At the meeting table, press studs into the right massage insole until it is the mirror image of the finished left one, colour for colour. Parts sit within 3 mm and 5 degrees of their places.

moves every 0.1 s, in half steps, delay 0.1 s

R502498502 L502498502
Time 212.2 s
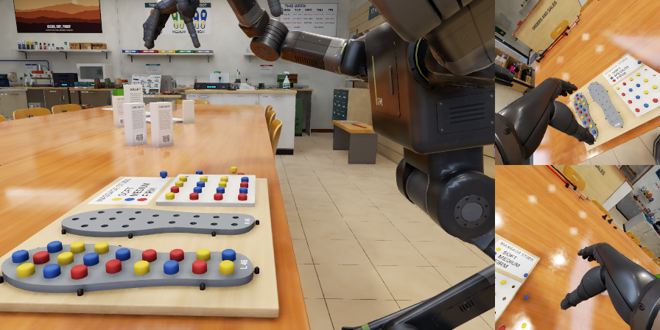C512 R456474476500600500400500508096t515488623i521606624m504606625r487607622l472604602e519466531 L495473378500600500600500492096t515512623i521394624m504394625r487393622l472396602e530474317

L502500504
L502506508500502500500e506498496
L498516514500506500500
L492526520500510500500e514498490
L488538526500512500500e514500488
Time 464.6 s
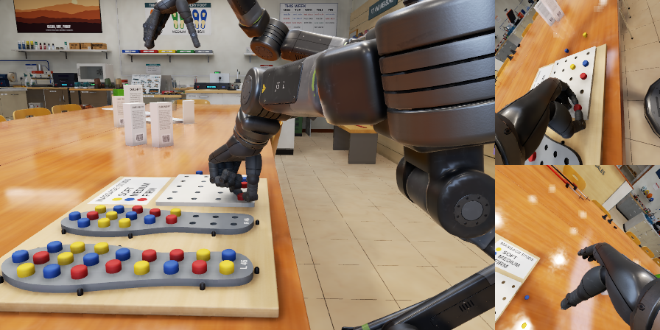C512 R456474476500600500400500508096t515488623i521606624m504606625r487607622l472604602e519466531 L498550408500600500551500414005t517468607i518440608m507457574r490460566l479461560e535494314

Lt501494497i501505497
Lm500500497r500500497l501500497
Lt500495498i501506498m500500497r500500497l501499498
Lt499498499i500504499m500500497l501499498
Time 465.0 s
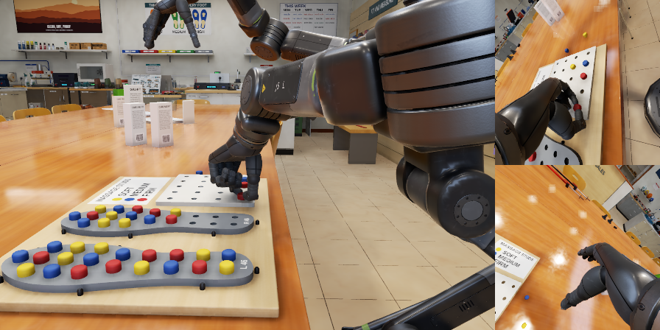C512 R456474476500600500400500508096t515488623i521606624m504606625r487607622l472604602e519466531 L498550408500600500551500414004t518467606i518440607m507457571r490460563l479460557e535494314

Lm500500497r500500497l500500498
Lm500500497l500500498
Lt500498499r500499498l500500498
hold
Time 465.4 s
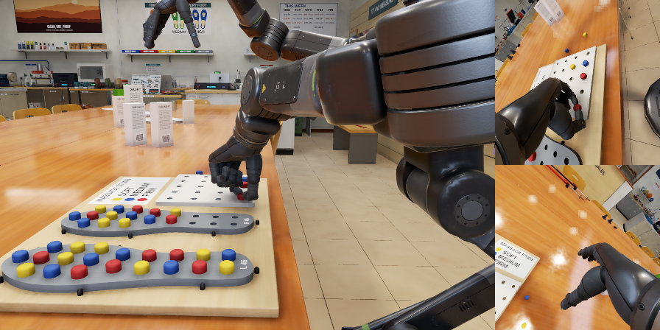C512 R456474476500600500400500508096t515488623i521606624m504606625r487607622l472604602e519466531 L498550408500600500551500414004t518467606i518440608m507457567r490460560l479460554e535494314

hold
L502496500i501504498m500499499r499499499l500499500
L502492500
L502486500
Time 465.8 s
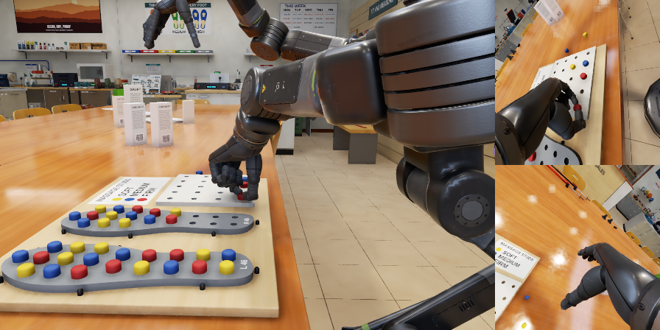C512 R456474476500600500400500508096t515488623i521606624m504606625r487607622l472604602e519466531 L498550408500600500551500414004t518467606i518440608m507456565r490459558l479459553e535494314

L504480500
L502472500
L500466498
L490466486500504500500
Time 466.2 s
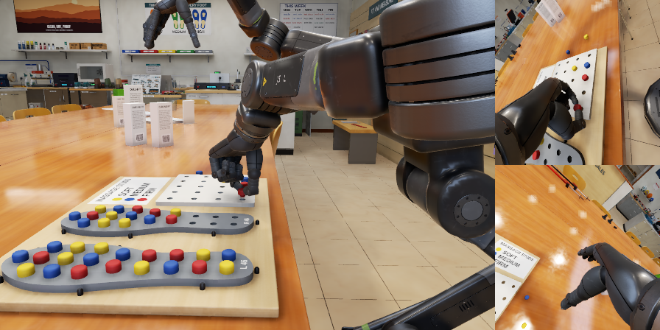C512 R456474476500600500400500508096t515488623i521606624m504606625r487607622l472604602e519466531 L498547408500600500551500414005t518467606i518440608m507456565r490458558l478459553e536493313

L480470470500506500500
L472478456500508500500
L468486448500510500500
L466494444500512500500
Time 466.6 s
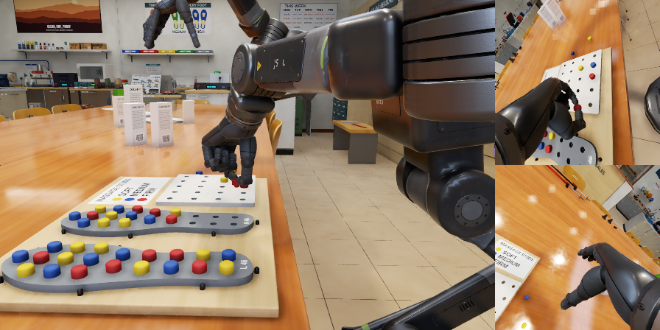C512 R456474476500600500400500508096t515488623i521606624m504606625r487607622l472604602e519466531 L495541403500600500548500412005t518467606i518440608m507456565r490458558l478459553e539490311

L465496442500512500500
L467498442500512500500
L465498442500512500500e514492492
L466500444500512500500
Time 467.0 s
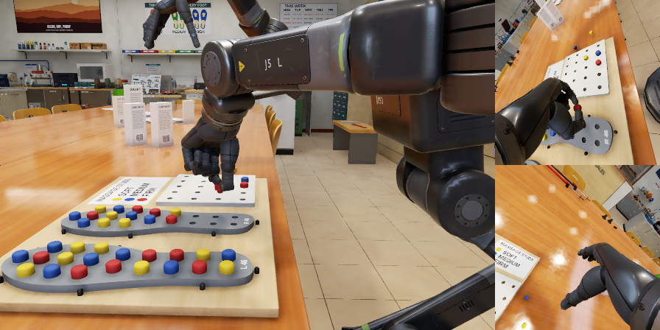C512 R456474476500600500400500508096t515488623i521606624m504606625r487607622l472604602e519466531 L488541392500600500541500409005t518467606i518440608m507456565r490458558l478459553e544489308

L466500448498512500500
L472504458498512500500
L478508470498512500500
L488514482500512500500
